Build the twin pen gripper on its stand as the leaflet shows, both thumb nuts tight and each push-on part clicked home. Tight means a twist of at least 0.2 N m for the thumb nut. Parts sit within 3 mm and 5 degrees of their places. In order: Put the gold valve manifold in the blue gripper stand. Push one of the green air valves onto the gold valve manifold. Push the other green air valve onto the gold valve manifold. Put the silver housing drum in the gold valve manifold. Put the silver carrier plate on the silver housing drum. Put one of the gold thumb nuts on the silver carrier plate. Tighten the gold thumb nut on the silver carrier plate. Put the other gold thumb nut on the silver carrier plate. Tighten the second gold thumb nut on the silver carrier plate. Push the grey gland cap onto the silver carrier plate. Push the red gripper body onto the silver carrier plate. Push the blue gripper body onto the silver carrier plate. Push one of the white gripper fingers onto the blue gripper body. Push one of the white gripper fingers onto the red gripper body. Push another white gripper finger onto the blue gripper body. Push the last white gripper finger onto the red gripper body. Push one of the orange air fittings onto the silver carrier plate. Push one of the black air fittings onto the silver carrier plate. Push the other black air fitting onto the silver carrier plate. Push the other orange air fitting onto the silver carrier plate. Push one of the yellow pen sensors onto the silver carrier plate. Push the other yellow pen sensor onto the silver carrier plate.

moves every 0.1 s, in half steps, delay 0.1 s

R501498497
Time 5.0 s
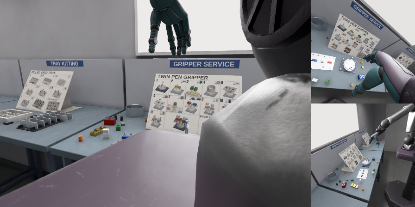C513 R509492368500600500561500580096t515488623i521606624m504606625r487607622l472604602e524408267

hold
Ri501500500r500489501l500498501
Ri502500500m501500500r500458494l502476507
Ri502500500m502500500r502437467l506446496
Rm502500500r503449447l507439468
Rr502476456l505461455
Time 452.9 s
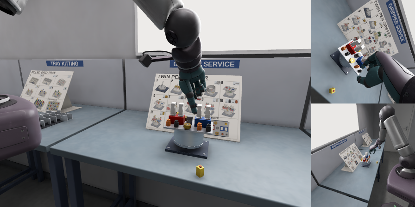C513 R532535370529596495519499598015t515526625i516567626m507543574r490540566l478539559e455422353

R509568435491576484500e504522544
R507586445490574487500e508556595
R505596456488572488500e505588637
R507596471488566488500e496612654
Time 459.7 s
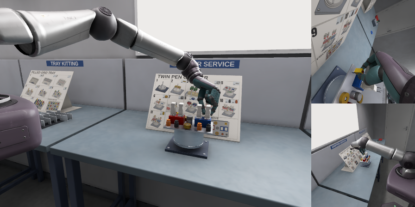C513 R553546401484588456593499464002t516535624i516559626m507545563r490543556l478542551e458470396

R498504496500496500500
R496508495498494501500
R496510495
R496510495
R498510496
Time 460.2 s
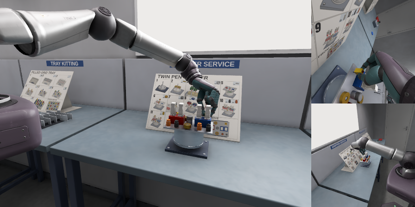C513 R553547401485588455594499467002t516535624i516559626m507545563r490543556l478542551e457470396

R500510496
R501508497
hold
Rt502530487i506469485
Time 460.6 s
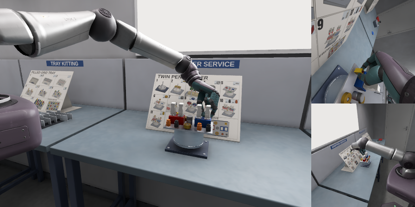C513 R553549401485588455594499467002t516535624i516559626m507545563r490543556l478542551e457471396

hold
hold
R499500498
R499502498
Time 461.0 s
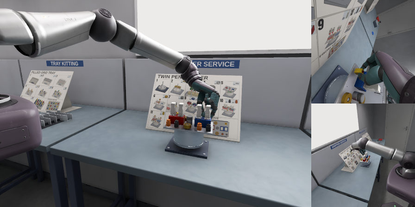C513 R553549401485588455594499467002t515535624i516559626m507545563r490543556l478542551e457471396

R499506498
R498510496
R498512496
R498514496
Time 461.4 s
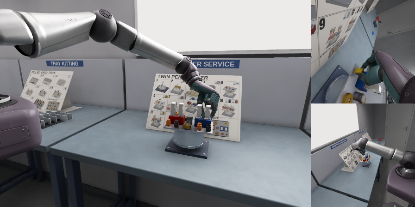C513 R553550401485588455594499467002t514535624i516559626m507545563r490543556l478542551e458472396

R498518496
R498522496
R498524496t506530487i506469484
R498524496
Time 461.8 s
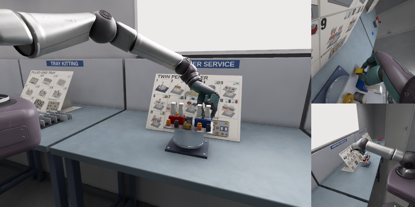C513 R553550401486588455594499467002t513535624i516559626m507545563r490543556l478542551e458472396

hold
R498522494
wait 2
R498512496t506528488i506471486r500501500
R498502496t505525490i505474489
R499494498t505523491i505476490
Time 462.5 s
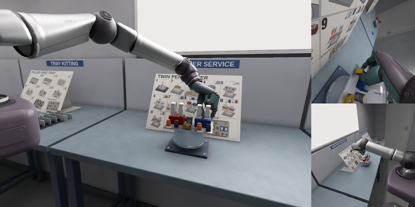C513 R553550401486588455594498467002t513535624i516559626m507545563r490543556l478542551e458473396

R499490498t504522492i504478491
Rt504521492i504479491
Rt503520493i504480492
Rt502520493
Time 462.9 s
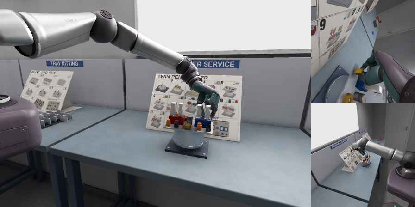C513 R553550401485588455594499467003t514534624i516559626m507545563r490543556l478542551e458472396

Ri502481492
Rt501519493
Rt501524491i502477490
R498496496t504537482i507466481m500500501r500500501
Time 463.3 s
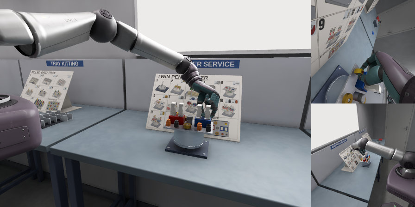C513 R553550401485588455594499467003t515533625i516559626m507545563r490543556l478542551e458472396

R498498494t504533485i506469484
R500500496t500512496i500487495m499500500r500499500
Rt500498500i499501500m500500499r500500499
Rt500496500i499503500
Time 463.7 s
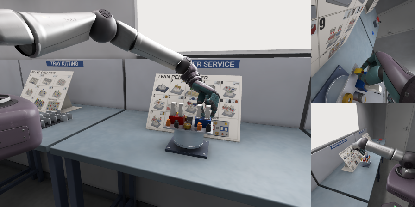C513 R553550401485588455594499467003t515534624i516558626m507545564r490543557l478542551e458471396

Rt500495500i499505500
Ri499506500m500498503r500498503l501498502
Rt500498500i499504500m500499507r500498506l500499503
Rt501500500i500501500m500499505r500499504l500499504
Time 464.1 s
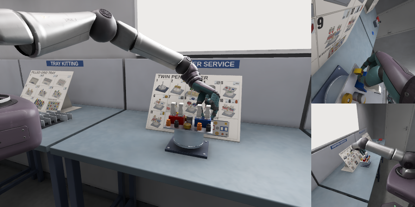C513 R553550400485588455594499467011t514528625i515563626m507544563r490542557l478542551e458471396

Rm500500503r500500502l500499503
R498504501t500501500m500500502r500500502l501498504
R496510502t500501500
R496510502m500500502r500500502l501499503
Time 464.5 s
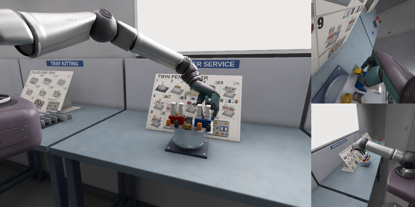C513 R553550400485588455594499467011t515528625i515565626m507543569r490541561l478540556e458472396

R498508501m499500502r500500502
Rm499500502r500500502
Rm500500502r500500502
Rm500500502
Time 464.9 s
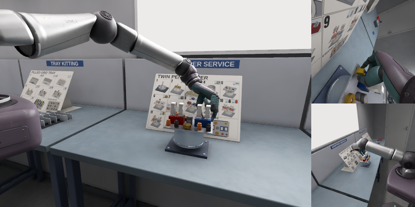C513 R553551401485588455594499467010t515529625i515565626m506543571r490541564l479538559e458473396

Rt500506500i501494500m500501503r500499501
hold
Ri501494500
Rt500501499i500497499
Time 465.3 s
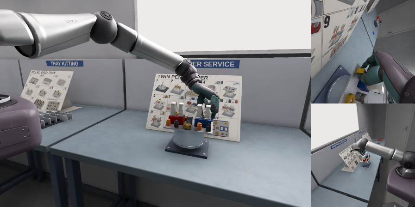C513 R553552401485588455594499467005t515533625i516561626m506544574r490540566l479538559e458473396

Rt501517494i502482493m500500498r500500499l500501499
Rt504532485i506468484m500500497r500500497l500501498
Rt506542477i509459475m500500497l501500497
Ri509460475m500500497r500500497l501501497
Rm500500497r500500497
Rm500500497l500500498
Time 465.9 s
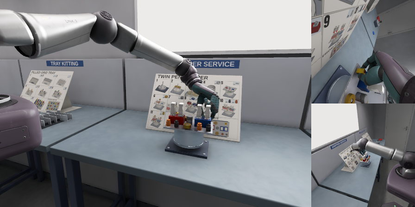C513 R553552401485588455594499467002t515535624i516559625m506544571r490540563l479539556e458473396

Rm500500497r500500497l500500498
hold
R499496498m500500497r500501497l500501498
R499492498
R499488498m500500497r500501498l500501498
R499488498
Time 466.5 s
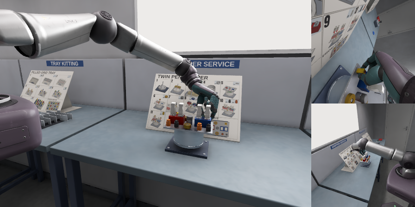C513 R553552401485588455594499467002t515535624i516559625m506544566r490541558l479540553e458473396

R499488498m500501497r500501499l500501499
hold
hold
R499488498r499501499
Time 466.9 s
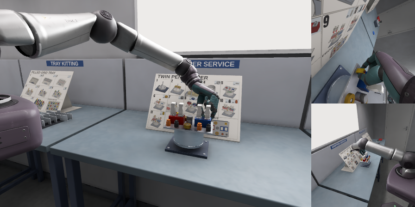C513 R553551401485588455594500467002t516535624i516559625m506545563r490542557l478542551e457472396

R499486498
hold
hold
hold
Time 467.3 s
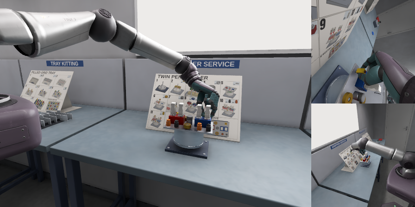C513 R553549401485588455594499467002t515535624i516559625m506545563r490542556l478542551e457471396

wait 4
R499500498
hold
hold
R499496498t504534483i507465480r500501500
R499492498t503529487i506469485
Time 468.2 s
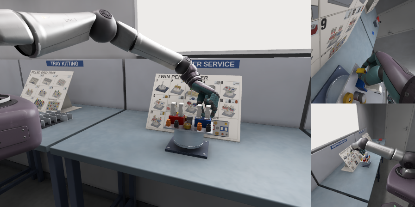C513 R553550401485588455594499467002t515535624i516559625m506545563r490542556l478542551e458472396

R499490498t503525489i505473487
R498490496t502523491i504476489
R498492496t502521492i504477490
Rt502520493i503479491
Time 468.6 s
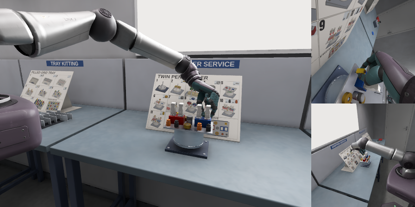C513 R553549401485588455594499467003t515535624i517559626m506545563r490543556l478542551e457471396

Rt503519493i502480492
Rt503518493i502481492
Rt503518494i502481493
Rt503517494i502482493
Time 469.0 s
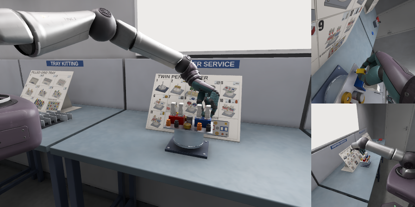C513 R553548401485588455594499467003t514534624i516559625m506545562r490543556l478542551e457471396

R501502497499506498500
R501504497498510496500
R501508497498510496500
R498508496
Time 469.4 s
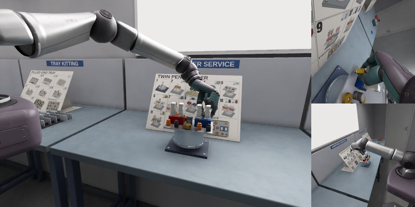C513 R553549401484588455593498464003t514534624i516559626m507545562r490543556l478542551e458472396

R498510496i503483493
R498510496
R499508498
hold
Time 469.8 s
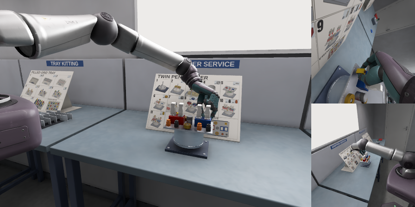C513 R553551401484588455593497462003t515534624i517559625m506545562r490543556l478542551e458474396

hold
hold
R499502498t504526489i504474488m500500501
R499504498t506535483i506466481
R499508498i507465481
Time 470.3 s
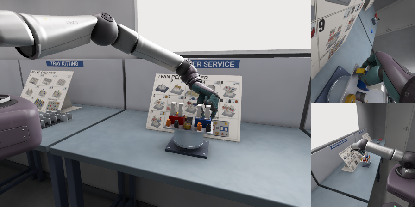C513 R553551401484588455593497462003t515534624i517559625m506545563r490543556l478542551e459474396

R498510496
R498514496
R498520496m500500499
R498524496
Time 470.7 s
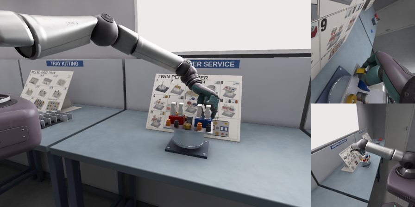C513 R553552401484588455593497462002t514535624i516559625m507545563r490543556l478542551e459475397

R498528496
R498528496t506535483
R498530496
hold
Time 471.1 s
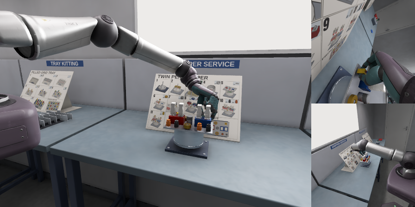C513 R553552401485588455593496462002t513535623i516559625m507545562r490543556l478542551e459476397

hold
hold
R498514496t508532485i507467483
R498502496t507527488i506471486
R499494498t506524490i505474488
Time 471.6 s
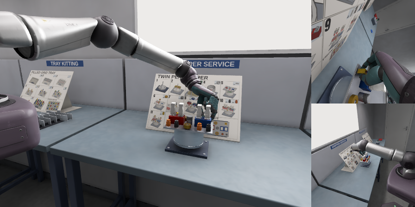C513 R553553401485588455592496462002t511536623i516559625m507545562r490543556l478542551e459476397

R499490498t505522492i504477490
Rt505521492i504478491
R500492500t503520493i502480492
Rt501519493
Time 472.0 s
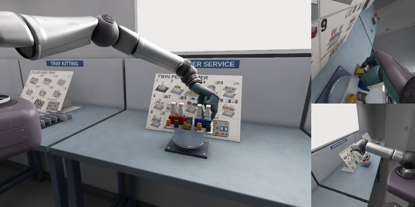C513 R553552401484588455592497462003t515535624i520559626m507545562r490543556l478542551e459475396

Rt500518493i500481492
Rt503518494
Ri503482493
R499496498t502517494
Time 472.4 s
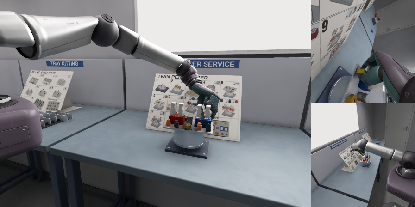C513 R553552401484588455592497462003t513534624i516559625m507545562r490543556l478542551e459475396

R499498498t501513496i502487496
R498500496t501505499i501495499
Rt500499500i500501500
Rt500497500i499503500
Rt500496500i499504500
hold
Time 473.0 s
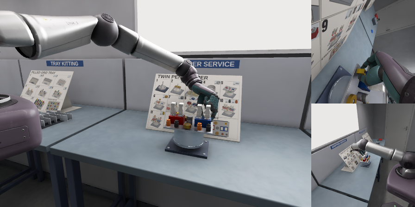C513 R553552401484588455593497462006t513532624i515562626m507545562r490543556l478542551e459475397

Rm500500502r500499502l500499501
Rt501499500m500500504r500498503l501498503
Rm500499508r500497505l501498505
Rt501500500m500499505r500499506
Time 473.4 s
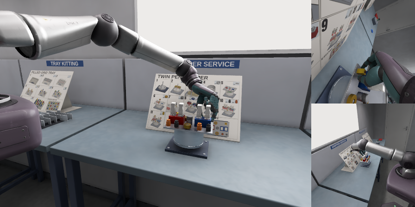C513 R553552401484588455593497462011t513529624i515565626m507545564r490542558l478541552e459475397

Rt501500500m500497505
Rm500499504r500500504l500500502
Rr500500502
Rr500500502l500500502
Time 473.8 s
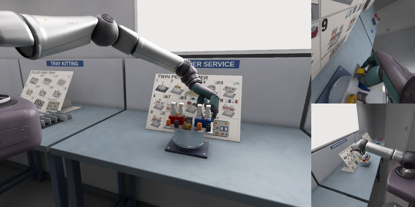C513 R553552401484588455593497462009t515529624i515565626m507542572r490540564l478539557e459475396

Rm499501502
Rl500500502
R499496498
R499478498l501500501
R499454498t500495500i500504499
R500420496t500487500i500512499
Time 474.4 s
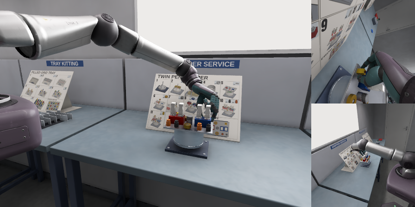C513 R553551401484588455593497462010t515529624i515565626m506543574r490541566l478539560e459474396

R498394490
R494370481i500508500
R488360468
R482372453
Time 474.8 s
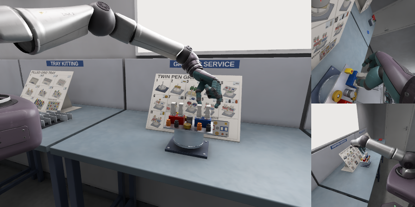C513 R553535400484588455593497462028t515517624i515576625m506544574r490541566l479539560e456465394

R478396440e461428480
R478436438
R481466445
R487486464
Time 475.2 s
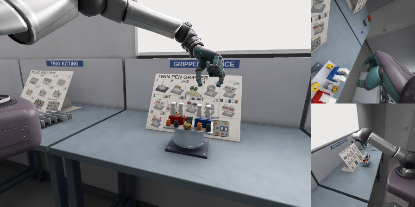C513 R549516391484588455593497462029t515516624i515577625m506544574r490541566l479539560e450451391

R494494481
hold
hold
hold
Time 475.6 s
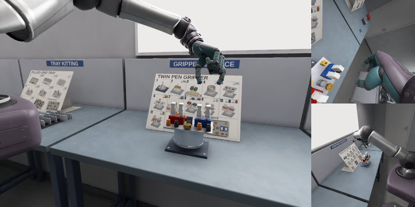C513 R548515387484588455593497462029t515516624i515577625m506544574r490541566l479539560e447448390

hold
hold
hold
hold
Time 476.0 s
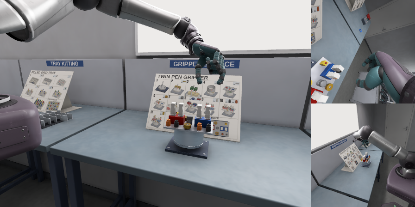C513 R548515387484588455593497462029t515516624i515577625m506544574r490541566l479539560e447448390

hold
hold
hold
hold
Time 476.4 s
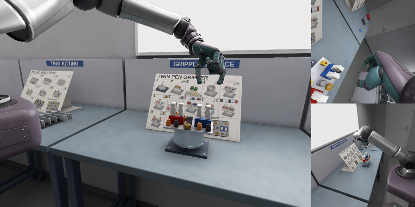C513 R548515387484588455593497462029t515516624i515577625m506544574r490541566l479539560e447448390

done
